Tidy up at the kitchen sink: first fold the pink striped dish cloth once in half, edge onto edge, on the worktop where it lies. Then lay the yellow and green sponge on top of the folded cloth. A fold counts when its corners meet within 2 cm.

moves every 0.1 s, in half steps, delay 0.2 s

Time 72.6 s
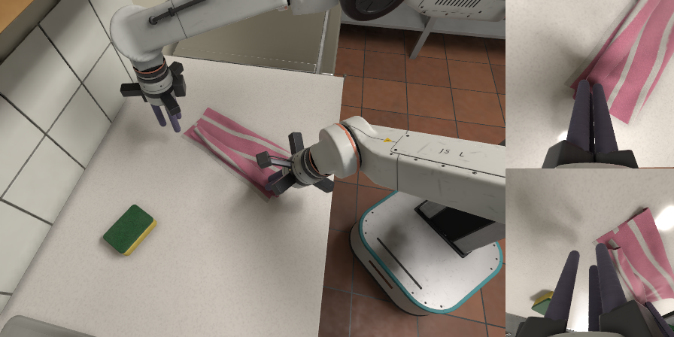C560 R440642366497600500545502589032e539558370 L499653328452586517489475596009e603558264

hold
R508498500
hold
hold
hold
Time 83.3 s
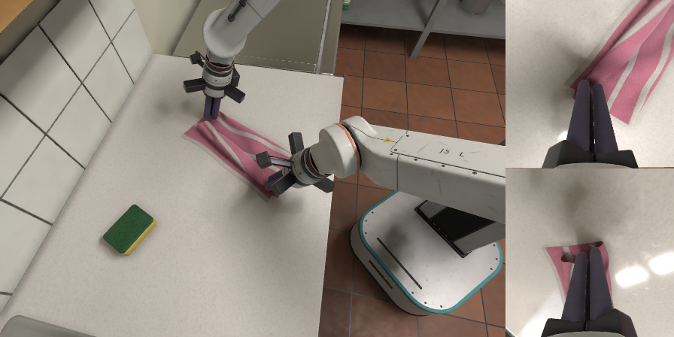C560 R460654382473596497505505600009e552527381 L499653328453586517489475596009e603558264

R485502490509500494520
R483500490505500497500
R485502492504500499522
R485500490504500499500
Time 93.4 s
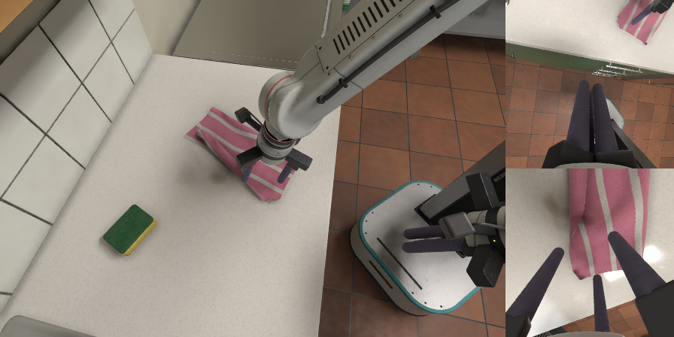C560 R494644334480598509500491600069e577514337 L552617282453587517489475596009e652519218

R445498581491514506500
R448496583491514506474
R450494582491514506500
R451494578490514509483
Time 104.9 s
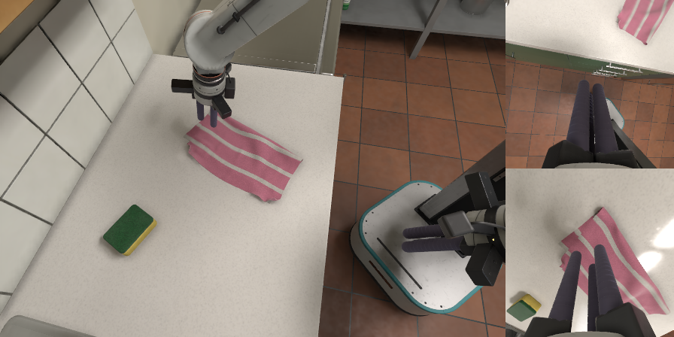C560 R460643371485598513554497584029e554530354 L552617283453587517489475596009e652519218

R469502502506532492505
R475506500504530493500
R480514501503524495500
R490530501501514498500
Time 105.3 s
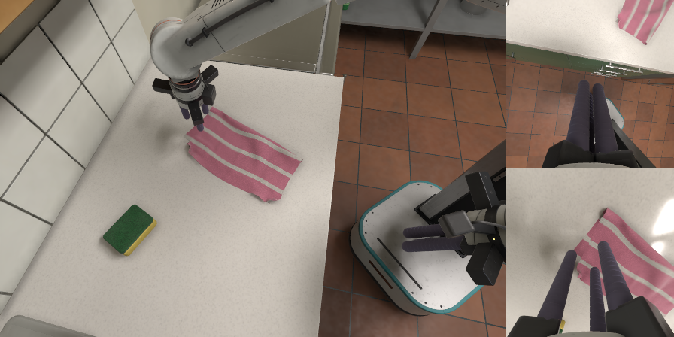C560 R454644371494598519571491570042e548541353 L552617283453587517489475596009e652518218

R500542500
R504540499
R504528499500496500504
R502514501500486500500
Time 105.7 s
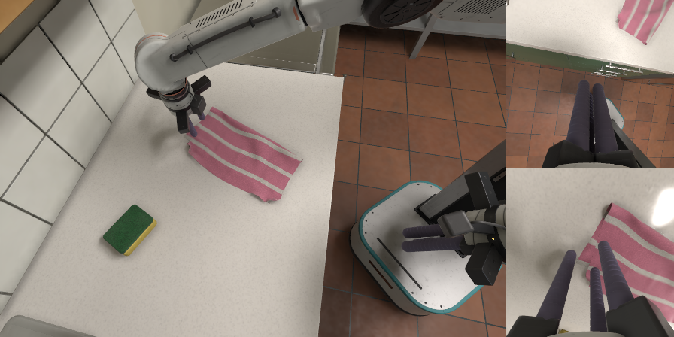C560 R451651371500598520578487561042e543552355 L552617283453587517489475596009e652518218

R502502506501476502509
R501504510501472502500
R501504510500470500506
R501502512500470500500e500498500
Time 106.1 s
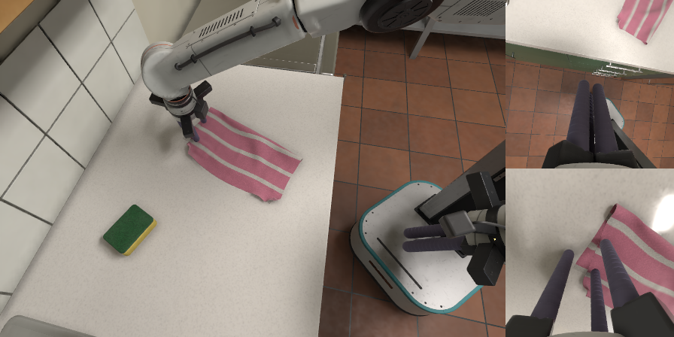C560 R450654372497598520570488570051e543552355 L552617283453587517489475596009e652519218

R501504510500472500506
R503502512502476499500
R503502510502478499507
R501502512502480499500
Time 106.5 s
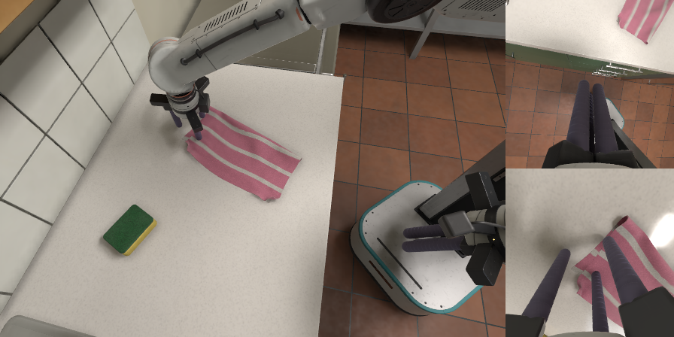C560 R449654374492598518554489584062e544549356 L552617283453587517489475596009e652519218

R501504510502482499500
hold
R505504505501496498500
hold
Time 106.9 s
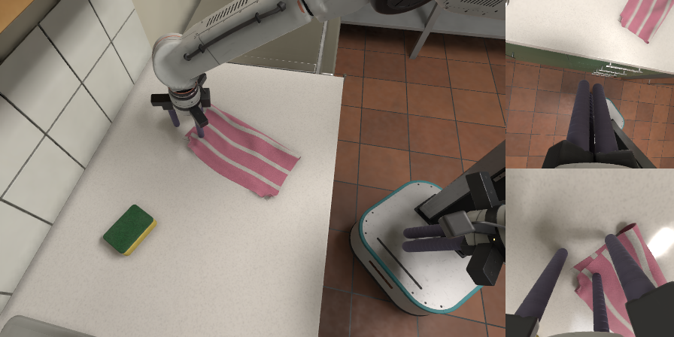C560 R449654376489598518542489590069e544547357 L552617283453587517489475596009e652519218

hold
hold
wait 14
R505478503
R505454503
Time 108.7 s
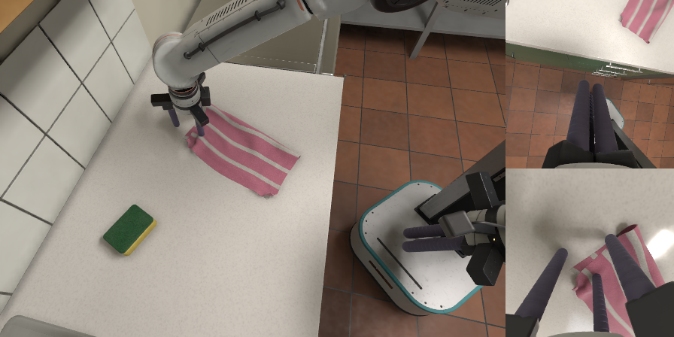C560 R449654376489598517541489591069e544547358 L552617283453587517489475596009e652519218

R504440501500500500500
R506442500
R504464501
hold
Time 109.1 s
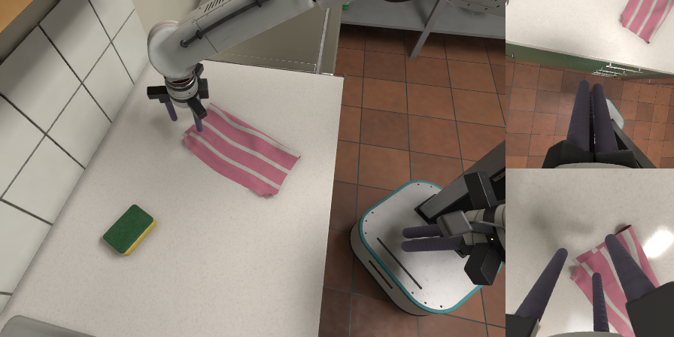C560 R449645376489598517541489591069e547541359 L552617283453587517489475596009e652519218

R502498501
hold
hold
R504496499
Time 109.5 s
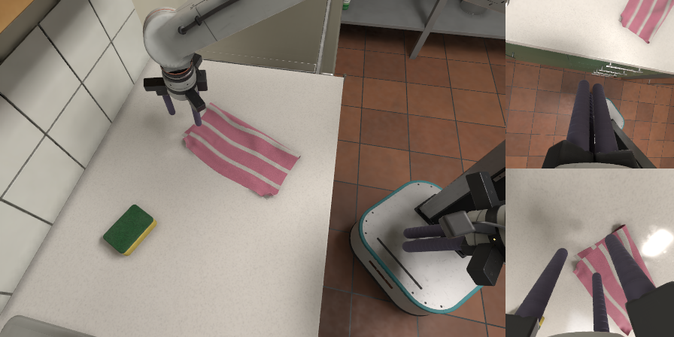C560 R449642376490598517541488591069e547541359 L552617283453587517489475596009e652519218

hold
hold
hold
hold
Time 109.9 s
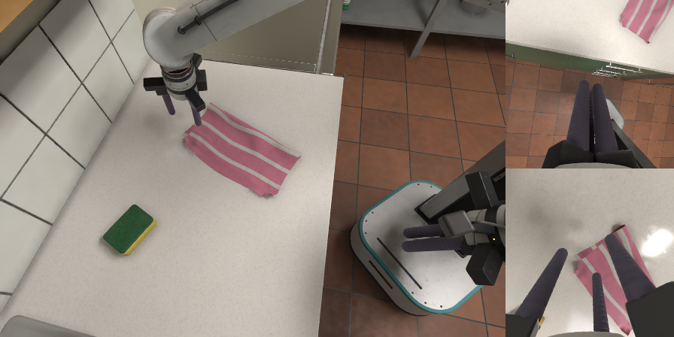C560 R449642376490598517541488591069e547541359 L552617283453587517489475596009e652519218

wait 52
R510500491499508504484
R516502481496514509460
R521502471495518512460
R524506467493524512460
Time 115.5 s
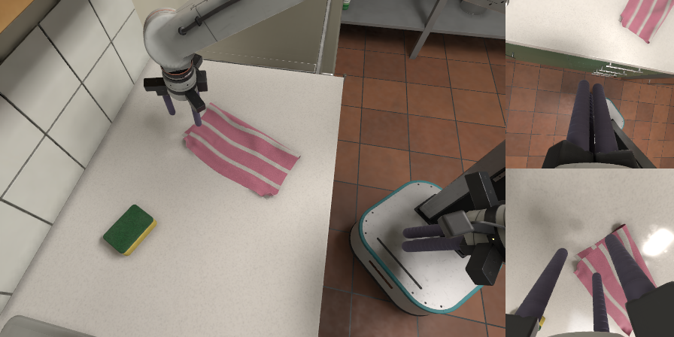C560 R449643376489598517543489589069e547540358 L552617283453587517489475596009e652519218

R521514471495522512500
R517520479496516509500
R511530489497508505500
R505538497
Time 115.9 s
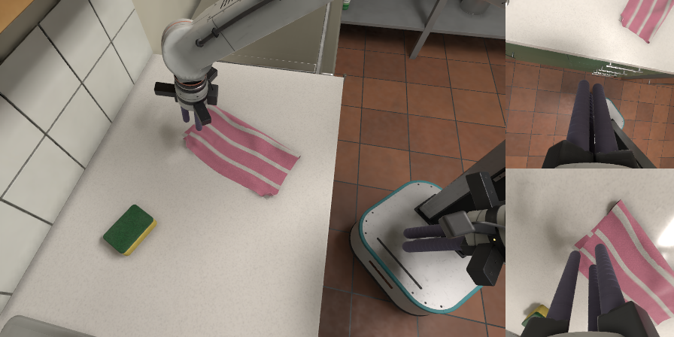C560 R453645370483597516558497582027e551536352 L552617283453587517489475596009e652519218

R502536499
R502526499500500500512
R498510501501500496500
R494500500504500493525
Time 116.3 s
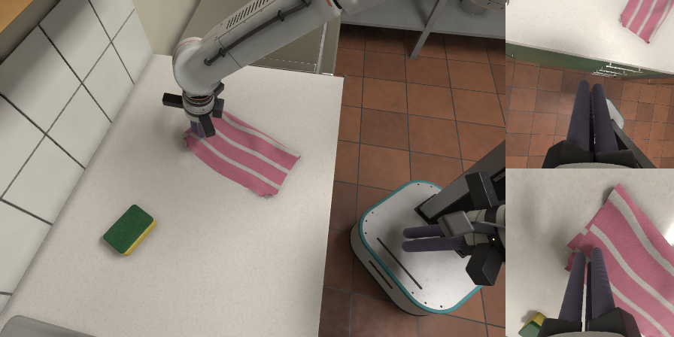C560 R454653368481597515561499580013e550539350 L552617283453587517489475596009e652519218

R488500501504500493500
R490502503502500493517
R490502503502500493500
R490504503502500493512
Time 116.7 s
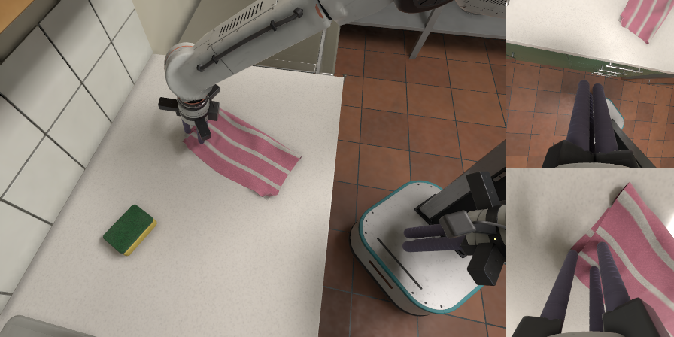C560 R452654368486597517560495580038e548544350 L552617283453587517489475596009e652519218

R488502503503500495500
R491502505503500497500
R496502501501500498500
R500502500501500498500
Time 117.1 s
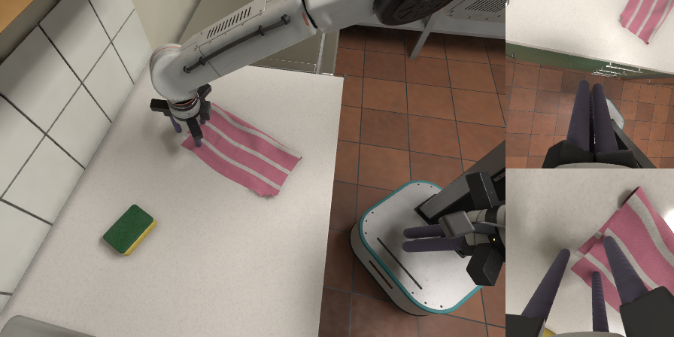C560 R450654368491598519560490579061e545550353 L552617283453587517489475596009e652519218

hold
hold
hold
hold
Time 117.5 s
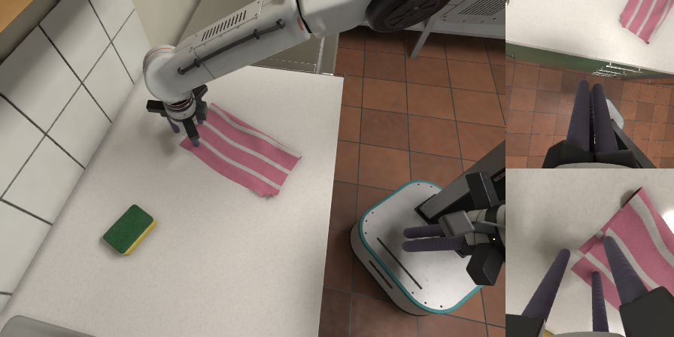C560 R448654369493598520560489579061e544552353 L552617283453587517489475596009e652519218

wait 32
R504502501503500495500
R505500503504500491500
R503500505506500490500
R505500509504500493500
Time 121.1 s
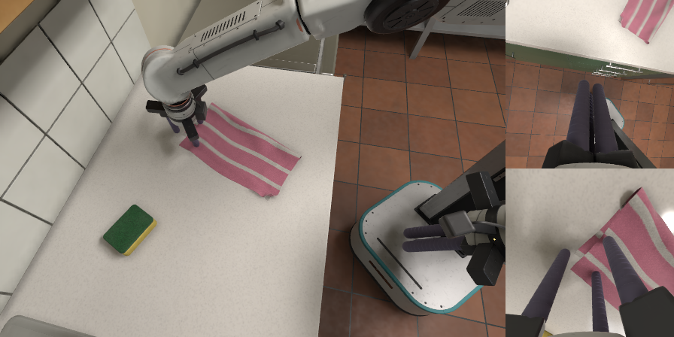C560 R448654369494598520560487579061e544553354 L552617283453587517489475596009e652519218

R506500513503500495500
R505502517
R503502520
R504502522
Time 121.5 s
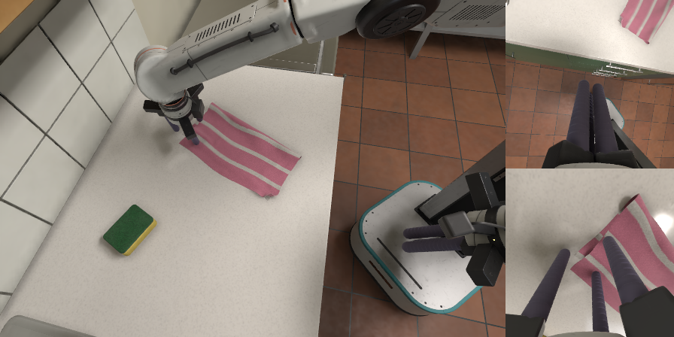C560 R448653371499597522559483579061e542556356 L552617283453587517489475596009e652519218

R502502522
R501502518
R503502512
hold
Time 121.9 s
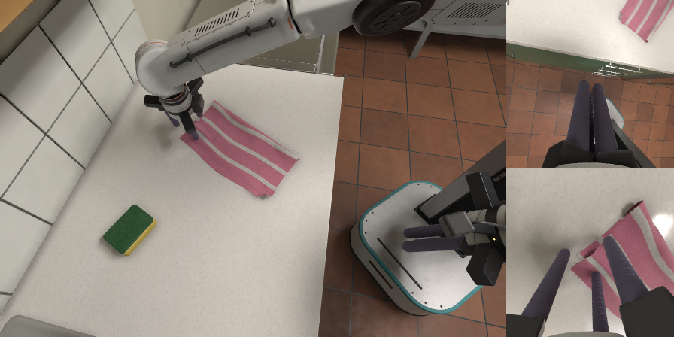C560 R448653374499597522559483579061e542556358 L552617283453587517489475596009e652519218

hold
hold
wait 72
L487506522
L471516547
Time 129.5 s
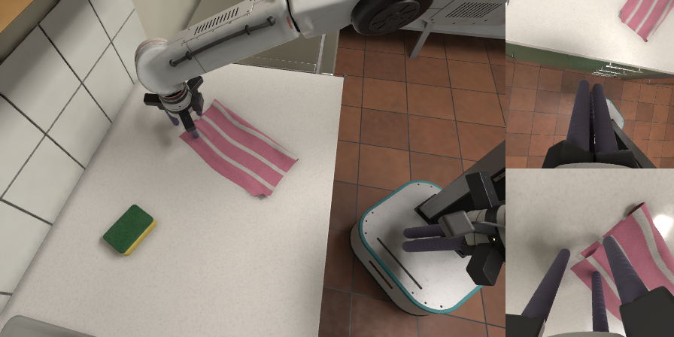C560 R448653375499597522559483579061e541556358 L552617283453587517489475596009e652519218

R502498501 L459524569e428506555
R502494501501498498497 L452526581e422512563
R499494502501486498500 L450528584e421516569
R494492502503474495494 L451528586e424522572
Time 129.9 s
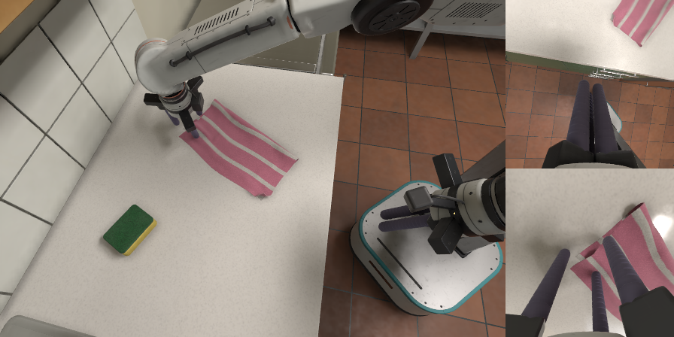C560 R448653375499597523559482579061e541557358 L544621294454587517489475596009e643518226

R494492502503470495500 L451526586e429528573
R496496501501468498496 L450526584e433534572
R494496500502468499500 L450528584e436540571
R493496498502468499497 L450528584e441546572
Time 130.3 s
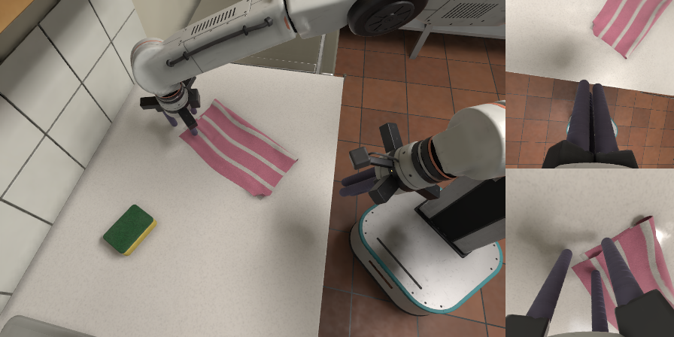C560 R445653376498597524542480588052e541558359 L533628314454587517488475596009e627522243

R493498498502468499500 L450528584e445552573
R495498497502468499496 L448528584e450558574
R495496495502468499500 L450530582e452566569
R495496497502468499500 L455532572e453584550
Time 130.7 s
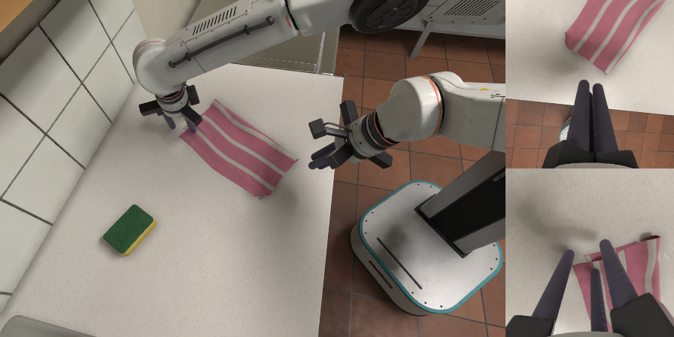C560 R443653376492597524518478596045e541556359 L521635333454587517489475596009e614531259

R495498497500470500500 L467544548e460596519
R497500495498474501500 L482556519e468592498
R500502494493484504500 L493548504e479572491
R503506497487494506497 L500536500e486560487
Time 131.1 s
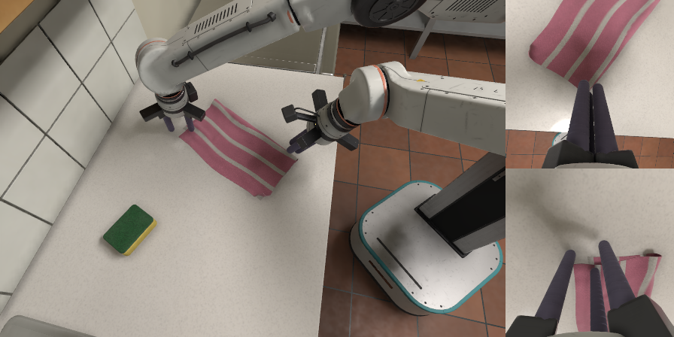C560 R441653375487597521493478597044e542554360 L512646347454587517489475596009e603552269

R504508501483500507500 L504528501e490554486
R504508501483500507500 L504528499
R504506501491500505500 L502516499
hold
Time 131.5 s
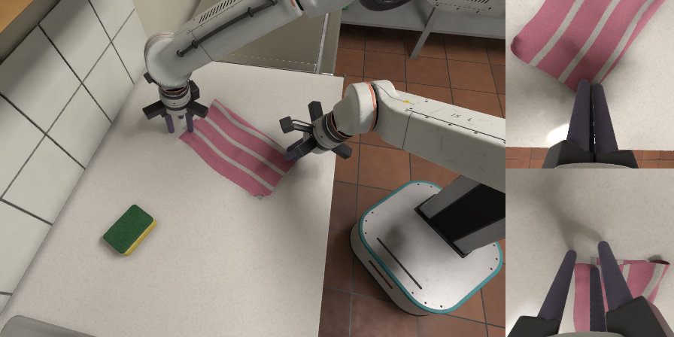C560 R441654374482598511491487599041e542550364 L512653347453587517489475596009e602560267

hold
hold
hold
R505504503500504500495
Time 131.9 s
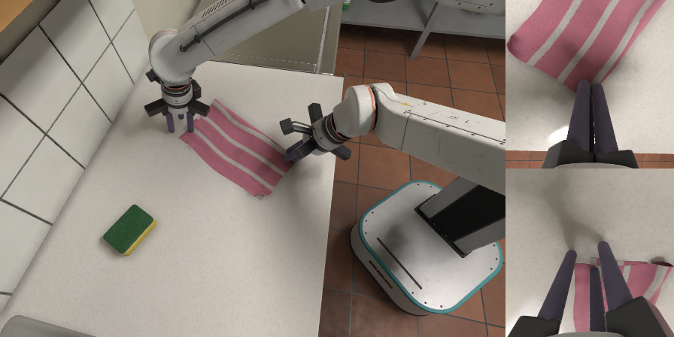C560 R441654374481598509491489599041e542548366 L512654347453586517489475596009e601561267

R507504504500508500490
R508504506500510500500
R508504508502512499490
R508504508502514499493
R508504508500516500490
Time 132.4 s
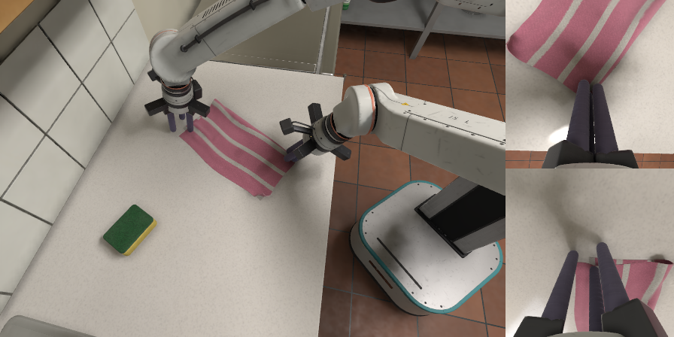C560 R441654375481598509496490599031e543548365 L512654347453586517489475596009e601561267

R508504508500518500494
R508504508500518500494
R508504506500518500500
R507504504500518500500
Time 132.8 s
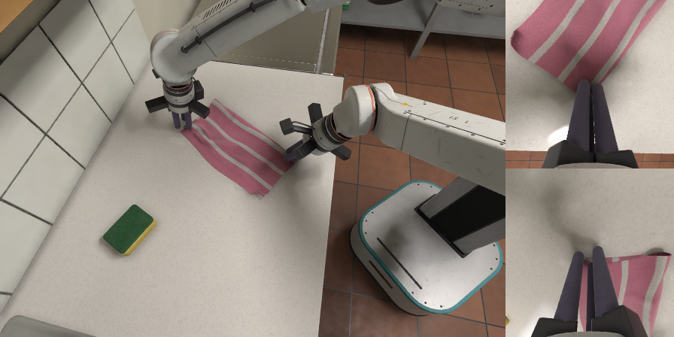C560 R442655376482598511507490599018e543548364 L512654347453586517489475596009e601561267

R505504505502512499500
R505504503
hold
hold
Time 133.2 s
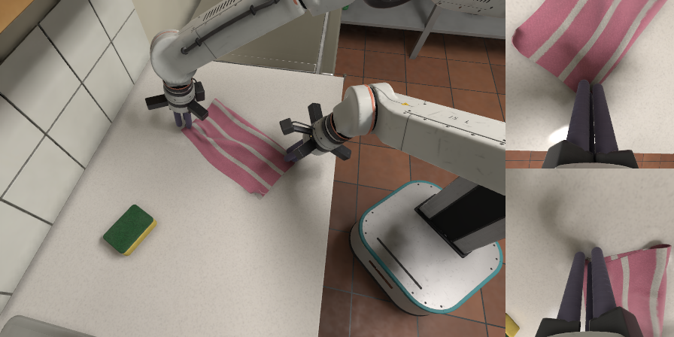C560 R443655377483598513518490598015e543549363 L512654347453586517489475596009e601561267

R505478503
R504454501499504498500
R504454499499516498500
R508472498503530497500
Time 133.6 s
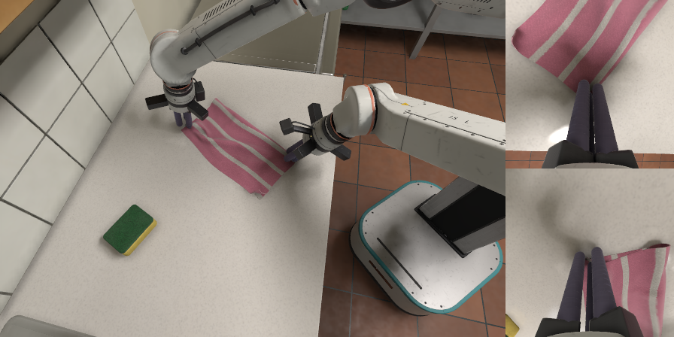C560 R443653377484598514518489598015e543548362 L512654347453586517489475596009e601561267

R507484496503536495500
R507488494503536495500
R508490498503536495500
R509490495503536495500
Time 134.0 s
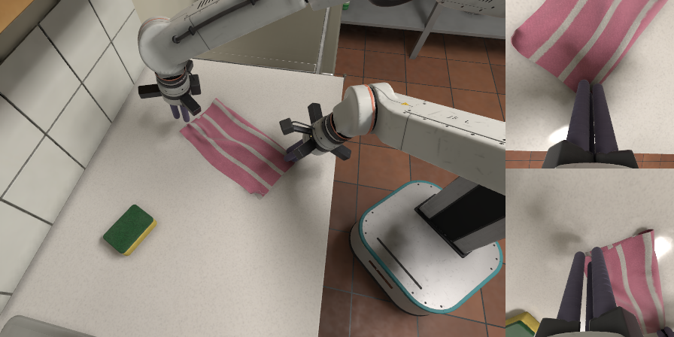C560 R444646377489598517536488593015e543548361 L512654347453586517489475596009e601561267

R509490495503536495500
R509490495503534497500
R509490495503530497500
R508492498501522498500
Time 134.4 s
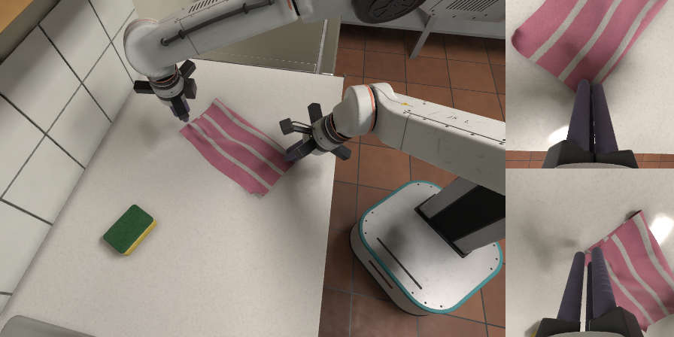C560 R445645376498598521559484579015e541554361 L512654347453586517489475596009e601561267

R506494498499512498500
hold
hold
hold
